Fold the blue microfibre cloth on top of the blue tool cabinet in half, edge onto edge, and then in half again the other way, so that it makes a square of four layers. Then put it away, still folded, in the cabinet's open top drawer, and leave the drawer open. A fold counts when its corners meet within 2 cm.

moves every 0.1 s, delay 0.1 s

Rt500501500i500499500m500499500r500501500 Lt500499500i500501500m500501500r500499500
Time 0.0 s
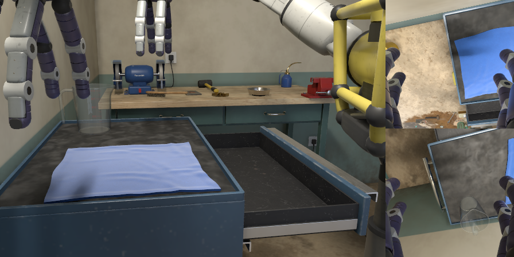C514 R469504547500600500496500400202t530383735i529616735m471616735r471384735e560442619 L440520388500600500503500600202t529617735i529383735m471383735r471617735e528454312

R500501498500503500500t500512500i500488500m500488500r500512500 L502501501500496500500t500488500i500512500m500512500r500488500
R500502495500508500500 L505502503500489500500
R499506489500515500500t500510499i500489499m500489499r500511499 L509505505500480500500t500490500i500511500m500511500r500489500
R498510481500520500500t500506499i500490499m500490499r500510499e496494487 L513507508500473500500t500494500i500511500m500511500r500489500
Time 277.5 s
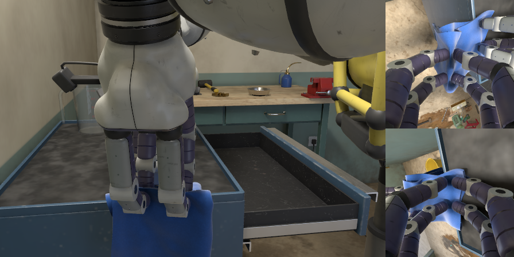C514 R479560400498578438506562578007t529484734i529517735m471517735r471483734e528467557 L490551369505594533511466594003t530517734i529488732m471486733r471515733e571498263

hold
hold
hold
hold
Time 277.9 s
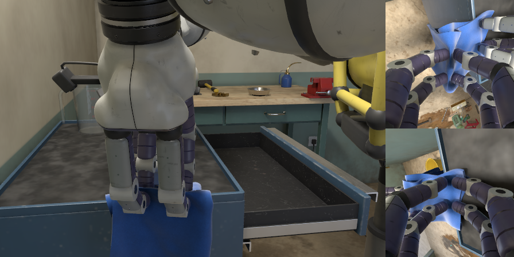C514 R479560400498578438506562578007t529484734i529517735m471517735r471483734e528467557 L490551369505594533511466594003t530517734i529488732m471486733r471515733e571498263

Rm500501500
hold
hold
hold
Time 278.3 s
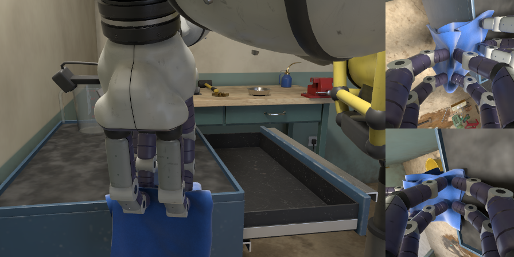C514 R479560400498578438506562578007t529484734i529517735m471517734r471483734e528467557 L490551369505594533511466594003t530517734i529488732m471486733r471515733e571498263

hold
hold
hold
hold
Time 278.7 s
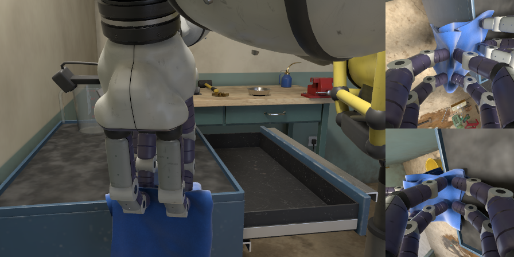C514 R479560400498578438506562578007t529484734i529517735m471517734r471483734e528467557 L490551369505594533511466594003t530517734i529488732m471486733r471515733e571498263

hold
hold
hold
hold
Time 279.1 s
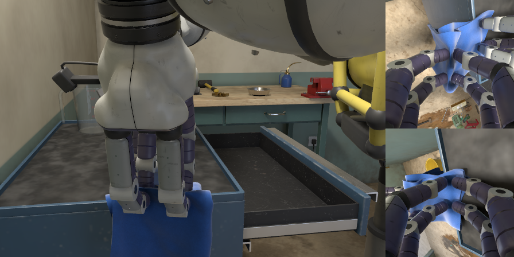C514 R479560400498578438506562578007t529484734i529517735m471517734r471483734e528467557 L490551369505594533511466594003t530517734i529488732m471486733r471515733e571498263

hold
hold
hold
hold
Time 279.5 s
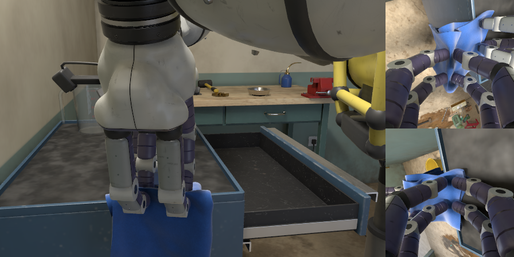C514 R479560400498578438506562578007t529484734i529517735m471517734r471483734e528467557 L490551369505594533511466594003t530517734i529488732m471486733r471515733e571498263

hold
R500502501500497499500 L500499501500499500500
R499502502499494499500 L500499503500497500500
R499502503499493500500i500507502 L500499505500496501500
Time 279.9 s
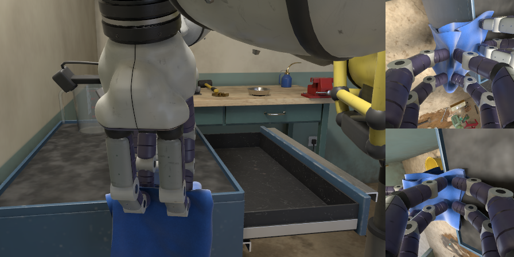C514 R479560400500578438502562578008t529484734i529517735m471517734r471483734e527470558 L490551369504594533509466594003t530517734i529488732m471486733r471515733e571498263

R499502504499493500500 L500499506500495500500
R499502506499493500500m500501501 L501499507500495500500
R498502508500493499500 L500501510500494500500
R498502512500493499500 L499502512500493500500
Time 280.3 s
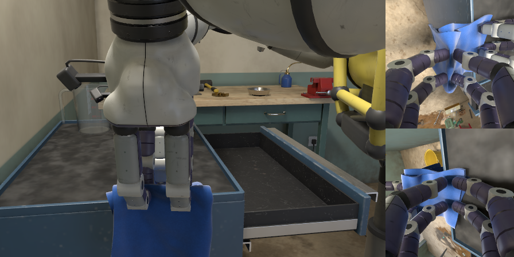C514 R479560403506578438494563578008t529484734i529517734m471516735r471483734e525476560 L490551373501594533501467594003t529517734i529488732m471486733r471515733e571497263

R497502515501494499500 L498503513499492500500
R496502519501495499500 L497504518499492500500
R496502524501497499500e500502514 L497505523499493500500
R495502527501498500500 L496504525499495500500
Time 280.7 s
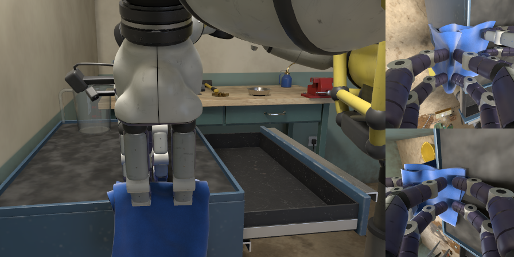C514 R478560411511579439488562578008t529484734i529517734m471516735r471483734e524479565 L488553380497595531490468594003t529517734i529488732m471486733r471515733e566495266

R495502530502499500500 L496504528499496500500
R495502532i500506502 L495504531499497500500e478484514
R494502534 L495504533e477483516
R493502536501500499500 L494502534
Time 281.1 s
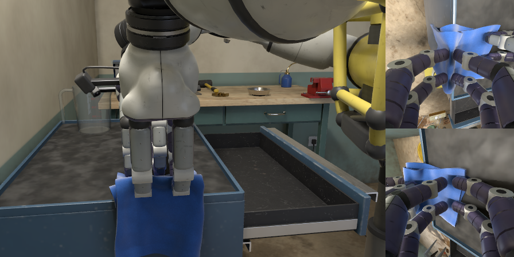C514 R475560424511579440487561578008t529484734i529517735m471516735r471483734e526478575 L486555393496596529485471594003t529517734i529488732m471486733r471515733e556488272

R494502536502500499500 L494502535500499501500
R494502537e505499524 L493502535
R494502538e506500526 L494503537500500500500
R493502539501500499500i500505502m500502500e506501526 L494502538
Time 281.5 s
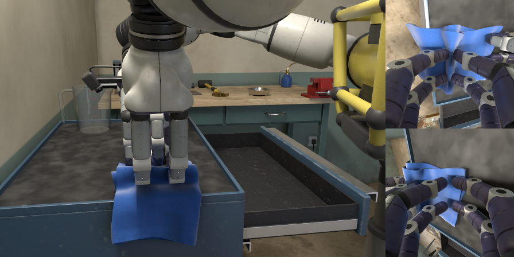C514 R473560439511580441487560579008t529484734i529517734m471516735r471483734e528478586 L484556408496596528485472595003t529517734i529487732m471486733r471515733e545482281

R492502540e507501526 L493502539
R493502539e507503525 L493502538500500501500
R494502537 L494502536
R494501535502500499500m500502501 L494502535e479488526
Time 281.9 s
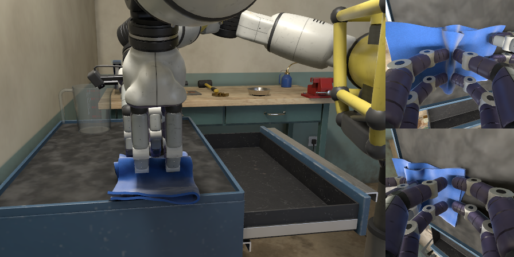C514 R470560455511580441487559579007t529484734i529517734m471516734r471483734e531479598 L481557424496596527485473595003t529517734i529487732m471486733r471514733e533477294

R494501534 L494502532500500500500
R495501532 L495501530
R495503531i500505502m500502501 L495501529
R495502528 L495501527500499501500
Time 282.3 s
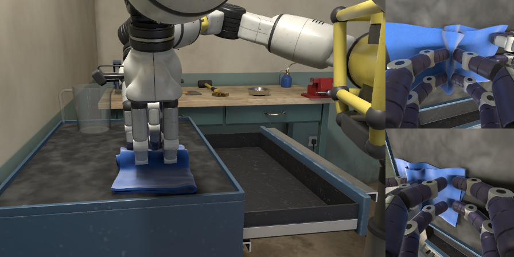C514 R468560469511581443488558580008t529484734i529517735m471517735r471483734e534480607 L479558437497597526485474595003t529516734i529487732m471485733r471514733e524473305

R496502525e506500513 L496501525
R496502523501500500500e505498510 L496502522
R497502519 L496501518500500500500
R498502512 L498501511
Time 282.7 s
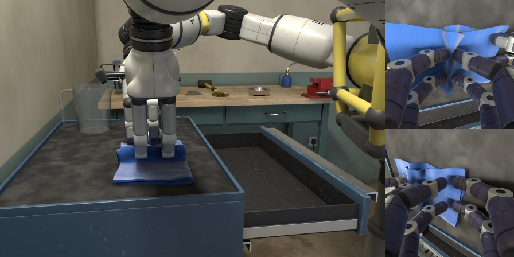C514 R466560478510581443487558580008t529484734i529517735m471517735r471483734e537480612 L477558446497597525485475596003t529516734i529487732m471485733r471514733e518471314

hold
hold
hold
hold
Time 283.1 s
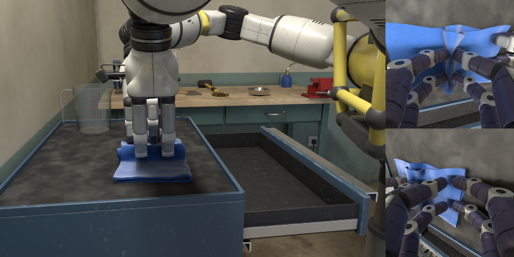C514 R466560479510582443487558581008t529484734i529517735m471517735r471483734e537480613 L477558447497597525485475596003t529516734i529487732m471485733r471514733e518471315

Rm500501500
Lt501474487i500534482m500536481r500464481
Ri500504502 Lt501484493i500520491m500523490r500478490
Lt501498499i500501500m500503499r500497499
Rm500501501 L499499500t500503501i500493502m500495501r500506501
Lt500504500i500492502m500494500r500506501
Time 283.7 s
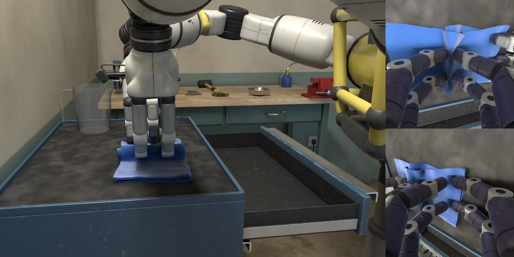C514 R466560479510582443487558581008t529484734i529517735m471517734r471483734e537480613 L477558448497597525485475596008t529518734i529484733m471483734r471517734e518471315

Lt500503500i500493502m500495500r500505501
Ri500504501 L500500500t500504500i500493501m500495500r500505500
L500499500t500502500i500497500m500497500r500503500e502495501
L500498500t500504500i500497500m500497500r500504500e502495501
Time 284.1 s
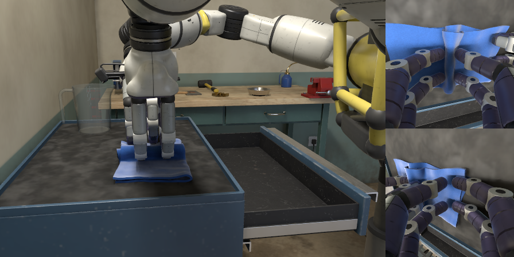C514 R466560479510582443487558581008t529484734i529517735m471517735r471483734e537480613 L477558448497597525485475596021t529523735i529476735m471477734r471523734e518470315

Rm500501500 L500497500t500502500r500502500
R500502500 L500494499t500504500i500496500m500496500r500504500
R500502503 L500487498
R499502507 L500482497499500500500
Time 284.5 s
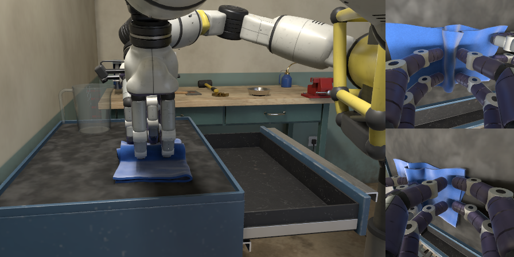C514 R466560480510582443487558581007t529484734i529517734m471516734r471483734e538481613 L477555447497597525485474595028t529527734i529473735m471473734r471527734e519469315

R498502511 L499481495497500500500
R498502513 L498481495495500499500
R497502515 L497480496494500499500
R497502516 L496480497493500499500
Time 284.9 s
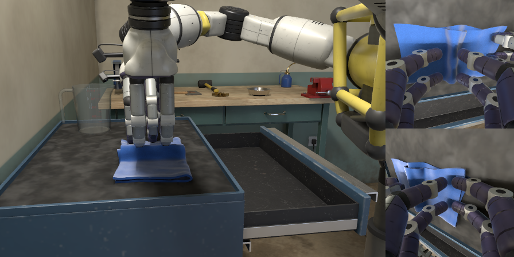C514 R465560485510582443487558581007t529484734i529517734m471516734r471483734e539482616 L477546445497598520485479597030t529528734i529472735m471472734r471528735e520464317

R498502515 L496483498493500499500
R498502512e502499504 L496487500494500499500e497485516
Rm500502501 Le499490510
hold
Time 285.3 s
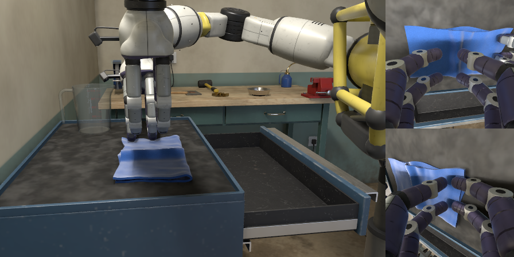C514 R464560490510581443487558580007t529484734i529517734m471516734r471483734e540482619 L475541444498599513484486598030t529528734i529472735m471472734r471528735e519459323

Ri500505502 L500501499
hold
R502498500
R504492499
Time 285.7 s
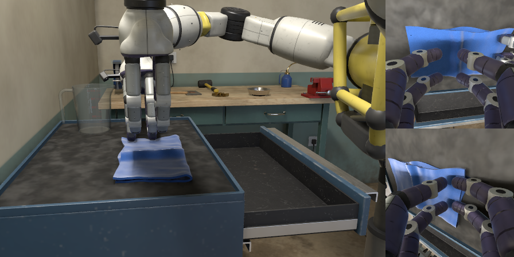C514 R464560489510582443487558581008t529484734i529517735m471517735r471483734e540481619 L475541444498599513484487598030t529528734i529472735m471472734r471528735e519459323

R509486499501499500500
R516481501503498501500m500500499 L501499501
R523476504505497504500i500498499 L502498503499500499500t500495500i500506500m500505500r500495500
R531472508506494506500i500496498e518468510 L502498505498500500500
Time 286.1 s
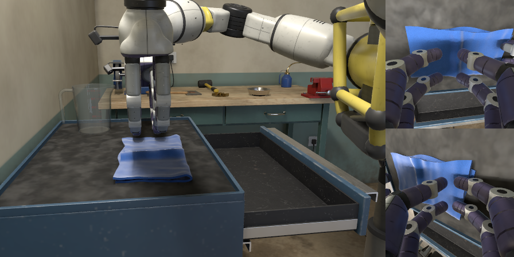C514 R471553490510584447484554583012t529484734i529521736m471517734r471483734e544475621 L475541444499599513484487598028t529526734i529473735m471473734r471527735e519459323

R536470514507490508500m500499500e522466512 L502498508497500500500t500495500i500506500r500495500
R538468519507486509500e523470514 L502499511495500501500t500496500i500504500m500505500r500495500
R538469521507482509500i500499500 L501500513494500502500t500495498i500509497m500508497r500492497
R536470523507478509500 L501500515493501503500t500498500i500502500m500503500r500498500
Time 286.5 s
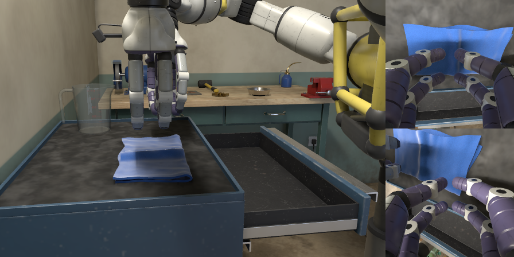C514 R486540498505590456462542582008t529484734i529517734m471517734r471483734e554462628 L476540448497600507484493599013t529520734i529481734m471480734r471520734e517455331

R533473524506476509500 L501500515493501503500t500495499i500508497m500507498r500493498
R531474524506476508500 L501500517495501503500t500501501i500497501m500498501r500502501
R530474526506476507500e517489511 L502500519496501503500m500498501r500502501
R530474525506476507500 L503501520497500503500
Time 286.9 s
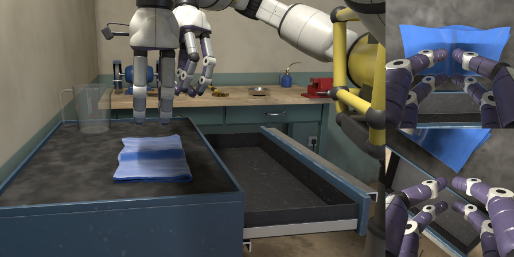C514 R500529508504594465431527567008t529484734i529517735m471516734r471483734e563458635 L476540455494600499486500599011t529519734i529482734m471482734r471518734e514451343

R530474526506475507500 L503503522499500504500
R528476527507476506500 L503506525500501504500e498492521
R526477526507476505500 L503508526500501505500
R524478526506475504500 L503508527500501506500
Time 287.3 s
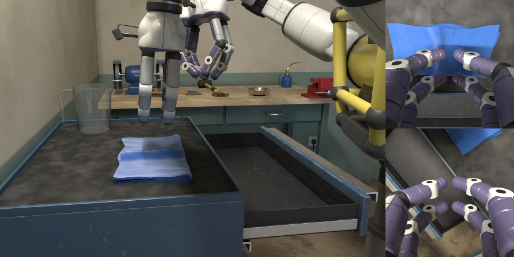C514 R512518520502597475409512540008t529484734i529517735m471516734r471483734e571455641 L477542465488599497486502599013t529519734i529481734m471481734r471519734e513447353

R521479526505475504500e511497507 L504509527500501506500
R516481524505476503500 L504509526500501505500
R514482522505477503500 L503510524501502505500
R511484520505479503500 L503510522501502505500
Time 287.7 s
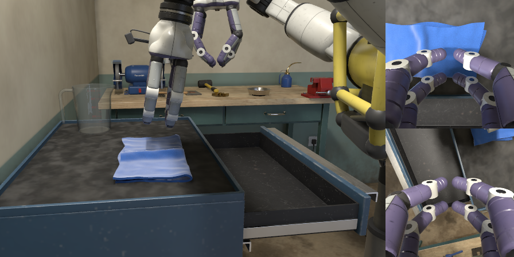C514 R520510531502598481400503506008t529484734i529517735m471516734r471483734e576455645 L478546476480598496488502599013t529519734i529481734m471481734r471519734e512446364

R508487517505482502500 L503514520501501505500
R506490512504486501500 L503518521500501504500
R503494507503490500500 L503521516
R501497504 L503520510e497504510
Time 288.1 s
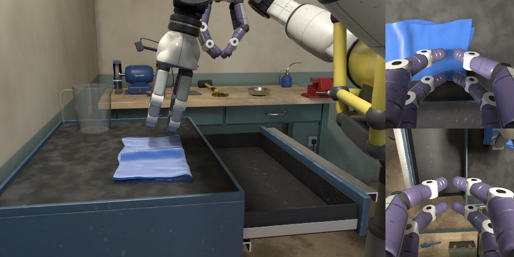C514 R523505537501599486401499484008t529484734i529517735m471516734r471483734e577456646 L480553484475597495489502599013t529519734i529481734m471481734r471519734e510447374

L502514503
hold
L501501500
L500500500501500500500
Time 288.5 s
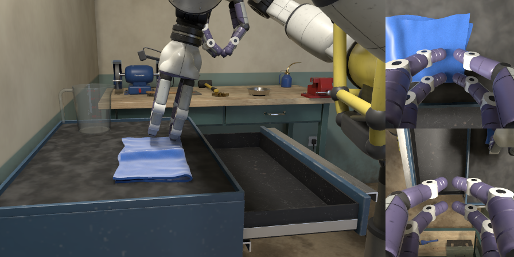C514 R523505537502599487401500483008t529484734i529517735m471516734r471483734e577456646 L480557485475597496489501599013t529519734i529481734m471481734r471519734e510447375

hold
hold
L501503500
L501505501
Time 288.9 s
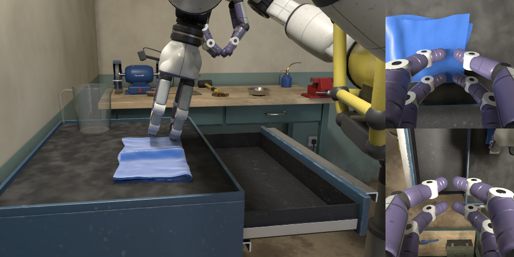C514 R523505537502599487401500484008t529484734i529517735m471516734r471483734e577456646 L480557485475597496489501599013t529519734i529481734m471481734r471519734e510448374

L503506501
L504504500
L505502500
L505501500
